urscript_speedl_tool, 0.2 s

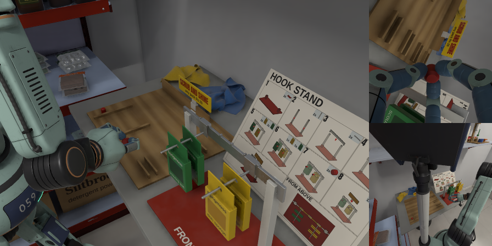R -159 477 604, 24 49 84, 50 -80 32, 13, tips 0 -13 147, 14 7 147, -10 10 147. Base. Camera 672, -2 58 82, 100 4 0

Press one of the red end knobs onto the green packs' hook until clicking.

speedl(in_tool([-0.033, 0.003, -0.076, -0.51, -0.17, 0.44]), a=5)
rq_move(255)
set_thumb([0.000, 0.000, 0.000])
set_index([0.000, 0.000, 0.000])
set_middle([0.000, 0.000, 0.000])
set_base([0.000, 0.000, 0.00])
